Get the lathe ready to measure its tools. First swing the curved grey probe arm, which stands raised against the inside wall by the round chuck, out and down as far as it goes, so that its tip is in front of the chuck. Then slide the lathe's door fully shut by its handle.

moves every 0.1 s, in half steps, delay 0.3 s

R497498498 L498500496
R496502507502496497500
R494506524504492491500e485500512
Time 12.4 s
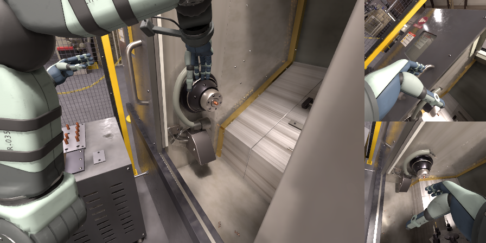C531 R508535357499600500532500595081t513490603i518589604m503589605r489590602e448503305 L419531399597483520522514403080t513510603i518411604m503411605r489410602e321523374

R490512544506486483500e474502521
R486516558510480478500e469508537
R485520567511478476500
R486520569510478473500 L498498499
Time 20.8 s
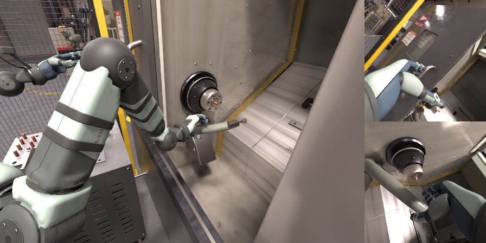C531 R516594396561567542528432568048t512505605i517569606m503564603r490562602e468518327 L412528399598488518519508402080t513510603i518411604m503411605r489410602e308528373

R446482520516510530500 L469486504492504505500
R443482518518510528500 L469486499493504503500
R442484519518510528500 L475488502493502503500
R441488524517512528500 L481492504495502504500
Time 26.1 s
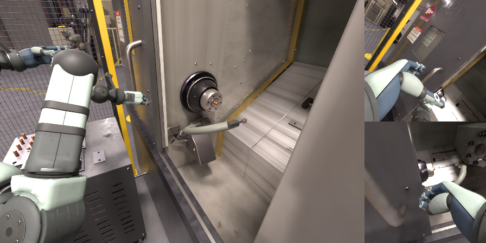C531 R457579429512554584599501486000t513538602i518546604m503546604r490551602e440522343 L402524403599497515515497401080t513510603i518411604m503411605r489410602e294536368

hold
hold
R493494488502498501500m500499500
R478496490t500496500i500503500m500503500r500503500e477500499
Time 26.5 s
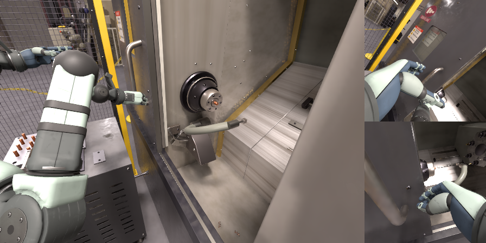C531 R452580435508553584600500490005t513531605i517549606m503548606r490549602e441525346 L400524404599496515515497401080t513510603i518411604m503411605r489410602e293536368

R467500495501498498500t500493500i500506500m500507500r500507500e467502500 L500500500
R465500499t500490500i500509500m500510500r500509500
R470498502503498499500t500489500i500511500m500511500r500511500
R479496503t500488500i500512500m500511500r500510500
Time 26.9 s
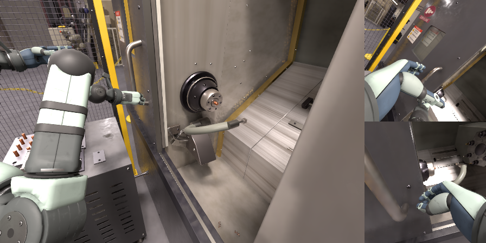C531 R448579434507553585600501491010t513528605i517551606m503551606r490551602e437525345 L401524403599496515515497401080t513510603i518411604m503411605r489410602e293536368

R485498505t500488500i500512500m500511500r500511500
R488498507502500501500t500488500i500511500m500511500r500512500
R492500512506498499500t500490500i500509500m500509500r500510500
R498500518508496498500t500494500
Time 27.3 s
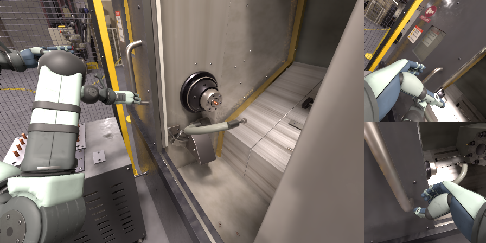C531 R442578436507552585600500492038t512515605i517565606m503565606r490564602e433526346 L401524403599496515515497401080t513510603i518411604m503411605r489410602e293536368

R502498525e504520517
R504498531502498501500e504524519
R502500537
R500498543500496500500
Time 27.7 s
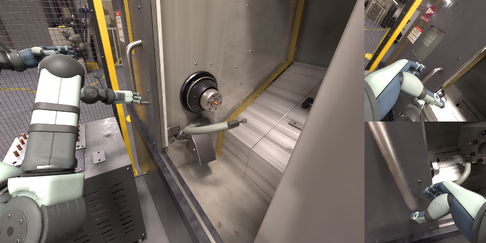C531 R441578440506548587600500494056t512505605i517573606m503573606r490574602e432529348 L401524403599496515515497401080t513510603i518411604m503411605r489410602e293536368

R499498542500494500500e500530522
R500498540502494501500e505534525 L501498496
R501498534e499534521
R502498525
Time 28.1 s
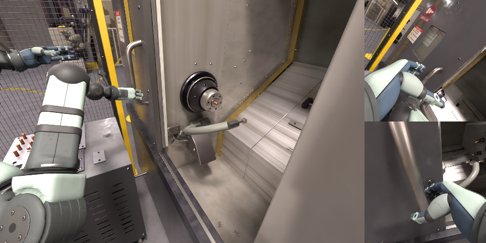C531 R441578450503549587600500496056t512505605i517574606m503573606r490574602e431535353 L401524403599496515515497401080t513510603i518411604m503411605r489410602e293536368

R502498511
hold
R501498496500500500500
hold
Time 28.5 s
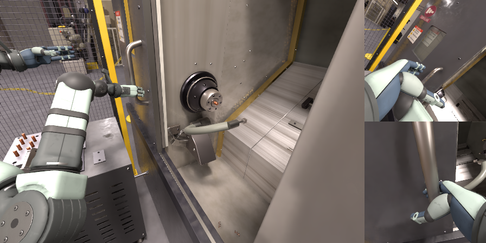C531 R442578457502548588600500498056t512505605i517574606m503573606r490574602e430540356 L401524404599496515515497401080t513510603i518411604m503411605r489410602e293536368

R502500497
Rt500501500i500501500m500498500r500498500
Rt500504500i500498500m500495500r500495500
Rr500495500
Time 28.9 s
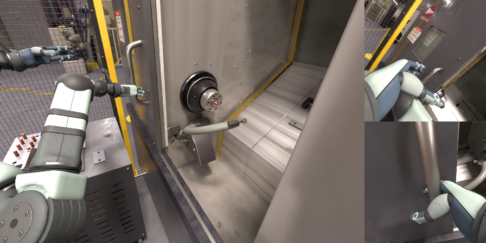C531 R442578457502548588600500498056t512505605i517574606m503573606r490574602e430540356 L401524403599496515515497401080t513510603i518411604m503411605r489410602e293536368

Rm500495500r500495500
Rt500503500i500497500m500494500r500495500
Rt500503500m500494500r500495500
Rt500504500m500494500r500495500
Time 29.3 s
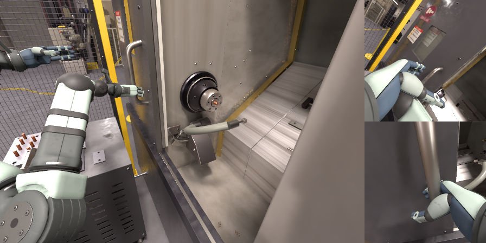C531 R442578457502548588600500498049t512508605i517572606m503569606r490569602e430540356 L401524403599496515515497401080t513510603i518411604m503411605r489410602e293536368

Rt500504500i500497500m500494500r500495500
Rt500504500i500496500m500494500r500495500
Rt500504500m500494500r500495500
Rt500504500i500495500m500494500r500495500
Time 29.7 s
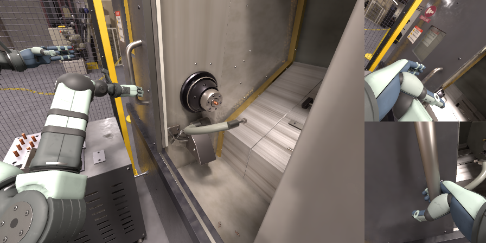C531 R442578457502548588600500498041t513512605i517569606m503561606r490563602e430540356 L401524403599496515515497401080t513510603i518411604m503411605r489410602e293536368

Rt500505500i500494500m500494500r500495500
Rt500505500i500494500m500494500r500495500
Rt500506500i500493500m500494500r500495500
Rt500506499i500493499m500494499r500495500
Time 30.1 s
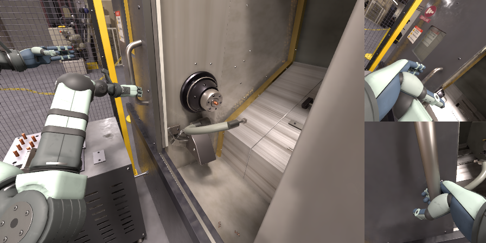C531 R442578457502548588600500498029t513517605i517563606m503554606r490557602e430540356 L401524403599496515515497401080t513510603i518411604m503411605r489410602e293536368

Rt500506499i500493499m500494499r500495500
Rt500505500i500493500m500494500r500495500
Rr500495500
Rt500503500i500495500m500497500r500495500
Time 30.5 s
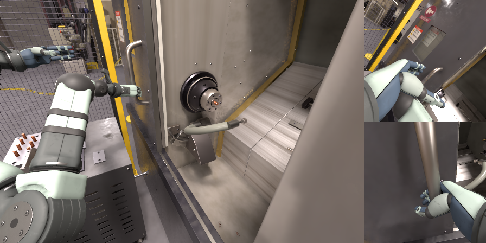C531 R442578457502548588600500498015t513524604i517555605m503546605r490551602e430540356 L401524403599496515515497401080t513510603i518411604m503411605r489410602e293536368

Rt500505500i500501500r500495500
Rt500505500r500496500
Rt500505500r500501500
Rt500505500
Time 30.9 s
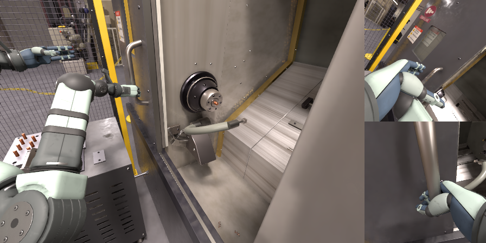C531 R442578457502548588600500498006t513528604i517550606m503542605r490545602e430540356 L401524403599496515515497401080t513510603i518411604m503411605r489410602e293536368

Rt500505500
Rt500503500i500498500r500499499
Rt500507497i500493498m500497499r500498499
Rt502517492i500487496m501494497r500497499
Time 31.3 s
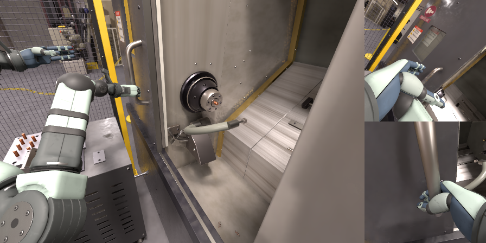C531 R442578457502548588600500498001t513534605i517553606m503542605r490547603e430540356 L401524403599496515515497401080t513510603i518411604m503411605r489410602e293536368

Rt504526484i499483492m501491494r500496498
Rt503524485i499485493m501492495r501496498
R501498496t503522486i499484493m500493496
R502498494
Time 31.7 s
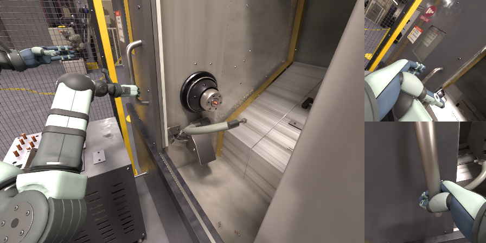C531 R442578457502548588600500498000t514541602i517547604m504539604r490545602e430540356 L401524403599496515515497401080t513510603i518411604m503411605r489410602e293536368

R505498492500502500500t504519488i501483492
R509498487r500499500
R510498480500504500500t502516490i502484493m500498499
R514498475498506499500t501513493i502487495m499500500
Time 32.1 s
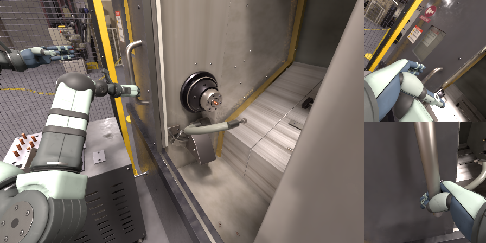C531 R442578456502548588600500498000t514544600i514549605m505535601r490543601e431540356 L401524403599496515515497401080t513510603i518411604m503411605r489410602e293536368

R520496465498508499500t501516491i502485494m499499500
R528496454497508501500t502519489i501483493m500498499r500497499 L505496489
R537494440497510501500t502521487i500483492m501496498
R545494427497514501500 L510494480
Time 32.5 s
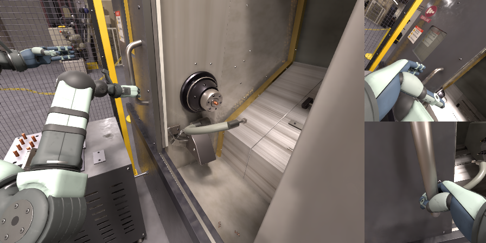C531 R443579455505549587600500495000t515542601i516548605m504535602r490545602e431538355 L400524405599496515515497401080t513510603i518411604m503411605r489410602e293535368

R551494418497516501500t501523486
R553494411497518501500r500496498e517468478
R557494408497520501500m501497498e502462471
R560494408497522501500e494460465
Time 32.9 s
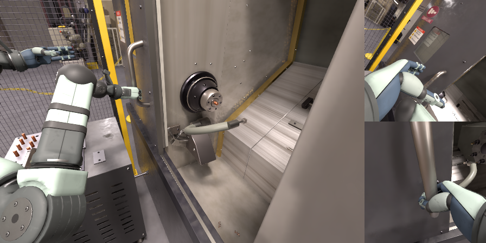C531 R448579446511551585599500487000t516541602i518547604m503535602r490544602e435533352 L400524405599496515515497401080t513510603i518411604m503411605r489410602e294535368

R561494406496524502500e486460462
R565494404496526502500m501496498e478460460
R569494402497528501500e486466462
R569494397499530502500e494472465 L507498490
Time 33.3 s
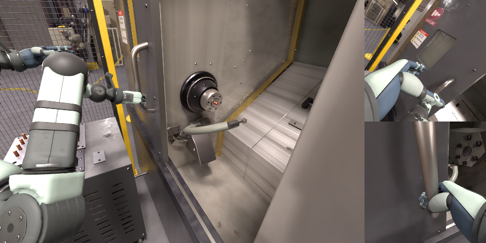C531 R457579430523553582596500473000t514542601i518546604m503535602r490544602e433525344 L400524404599496515515497401080t513510603i518411604m503411605r489410602e294535368

R573494395501530503500e499472468
R574492393499532502500e509476472
R574492393500532500500m500498498e506480473
R572494394502530501500e500480471
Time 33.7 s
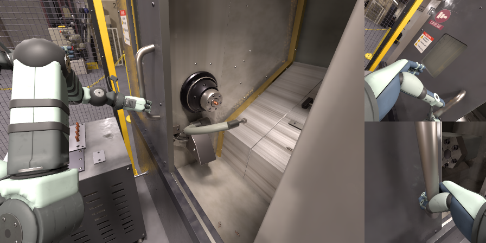C531 R467579412538554575589500455000t514541601i518546604m504533602r490543601e430518337 L399524404599496515515497401080t513510603i518411604m503411605r489410602e294535368

R568494396502530501500
R565494397502532501500
R564494398502532501500e513486477
R563494400502530501500e502486475 L506498494
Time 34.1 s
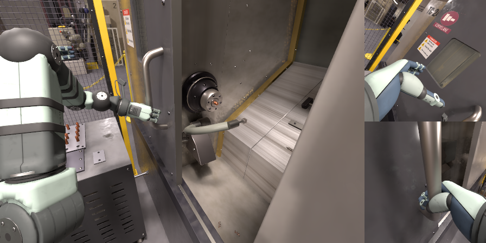C531 R479579392554554564576500435000t514541601i518546604m504533601r490541600e431514332 L400524404599496515515497401080t513510603i518411604m503411605r489410602e294535368

R561496399502530501500
R562496397502532501500
R563496396502532501500e518488480
R562496394503532502500e508488477
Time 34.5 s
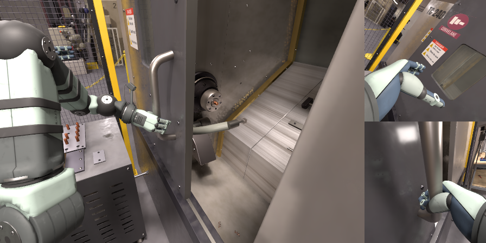C531 R489579374568554550559499419000t514541601i518546604m504533601r490541600e432511327 L400524404599496515515497401080t513510603i518411604m503411605r489410602e294535368

R562496394503532502500t503522487e519488479
R562498394502532504500
R560498396502530504500m500499500e524490482
R558498397503530502500e513492484
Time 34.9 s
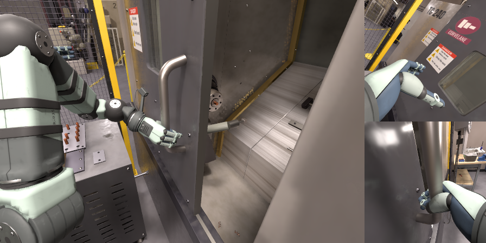C531 R499579354579553531538499407000t514542601i518546604m504533600r490541600e435510324 L400524404599496515515497401080t513510603i518411604m503411605r489410602e294535368

R558500397503530502500
R555500397503532502500
R555500397503530499500e523498494
R553502401504528498500e519500496
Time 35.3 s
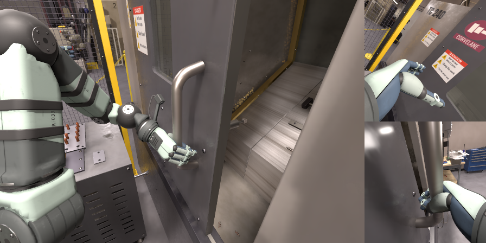C531 R508579335584552512515499401000t513543600i518546604m504532601r490541600e439508322 L400524404599496515515497401080t513510603i518411604m503411605r489410602e294535368

R548502405504526498500
R543502416503520499500e534498491
R536502426503514499500e514500500
R529502440503510499500e509502501
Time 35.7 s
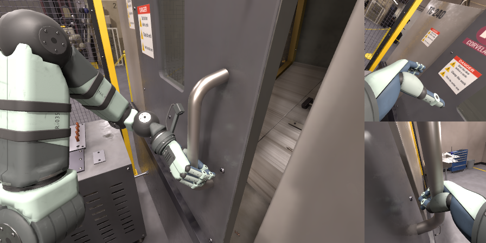C531 R517579316587549493492499400000t513544600i519547604m504533601r490541600e445509322 L400524404599496515515497401080t513510603i518411604m503411605r489410602e294535368

R522502452503508499500
R516502465503506499500
R511502472501504498500
R512502474501502498500
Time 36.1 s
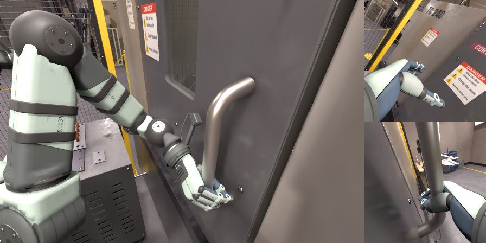C531 R523579304586548485483500401000t513545600i519547604m504533601r490541600e448509322 L401524404599496515515497401080t513510603i518411604m503411605r489410602e294536368

R514502471
R515502469
R515504467
R516504465
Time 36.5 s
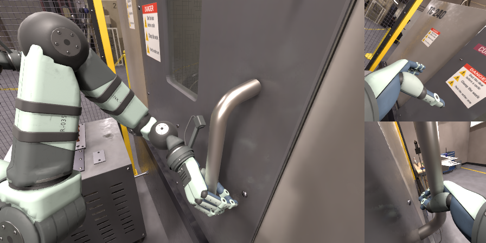C531 R524579303587546482480499402000t513545600i519547604m504533601r490541600e450509323 L400524405599496515515497401080t513510603i518411604m503411605r489410602e293536368

hold
hold
hold
R514504471t503515492i498488495m500502501r500503501
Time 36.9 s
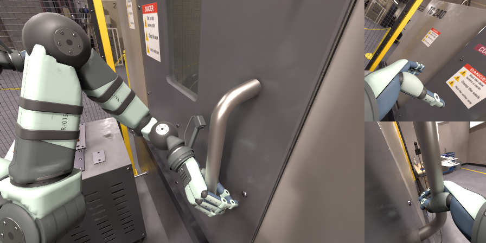C531 R524578302587546481480498402000t513545600i519547604m504533601r490541600e451510323 L400525405599496515515497401080t513510603i518411604m503411605r489410602e294535368

R513504477t500495501i499502499m499513503r500510502
R509504482t500473505i501518501m499535507r499525503
R503504488t499465505i500522501m499537505r500527501
R503504492t499463502i500520501r500520500
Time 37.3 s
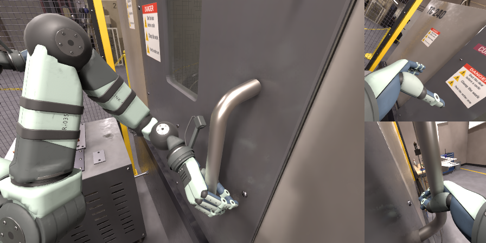C531 R524578302587546480479498402000t514544600i518549605m504534601r490544601e451510323 L400524405599496515515497401080t513510603i518411604m503411605r489410602e294535368

R499504497t499473498m500511498r500510499
R493502503t500483497
R487500506t501490498
R482500505502500501500t502495499
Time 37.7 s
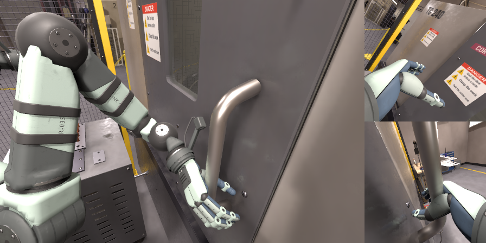C531 R523579301587547482480499402054t513504604i518571606m503570606r490571602e449509323 L401524403599496515515497401080t513510603i518411604m503411605r489410602e294536368

R478500505502502501500t500504501
R471498505502504501500t499510502
R463498505501506503500t499510502
R453500505501510503500t499507501 L502498494
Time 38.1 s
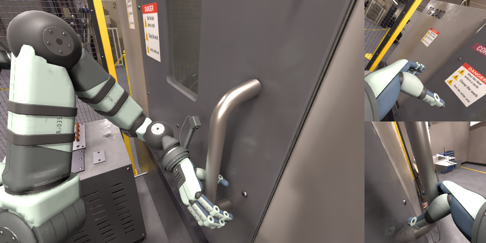C531 R519579303586548482480500402063t514496603i518572606m503571605r489572602e445509323 L401524404599496515515497401080t513510603i518411604m503411605r489410602e293536368

R443500511502514504500
R434498521503516507500t500502500
R428498530503518507500e476502501
R435500530503516507500e496502502
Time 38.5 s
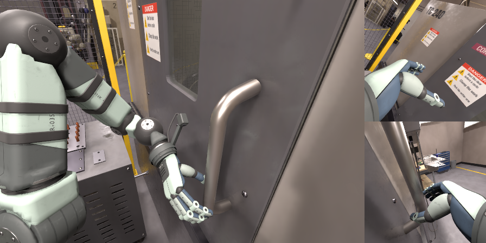C531 R509579306584550477473500404053t512506605i518572606m503571605r489572602e438509323 L401524403599496515515497401080t513510603i518411604m503411605r489410602e293536368

R452502526503514507500e496504507
R474502514
hold
R501500498500502500500
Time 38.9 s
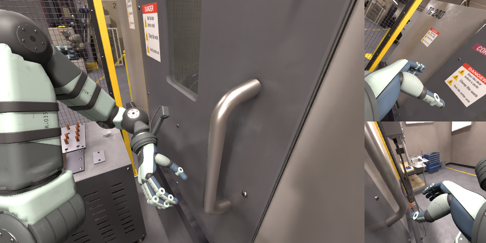C531 R494579312578554468462501408052t513507605i518572606m503571605r489572602e434509323 L401524403599496515515497401080t513510603i518411604m503411605r489410602e293536368

hold
hold
hold
hold
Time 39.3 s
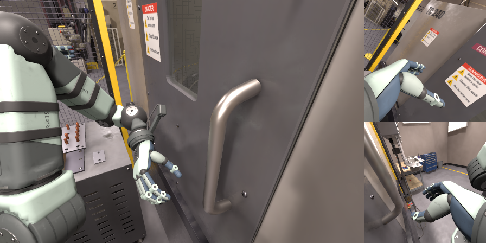C531 R493579313577554467460500408052t513507605i518572606m503571605r489572602e433509324 L401524403599496515515497401080t513510603i518411604m503411605r489410602e293536368

R499500497
hold
hold
hold
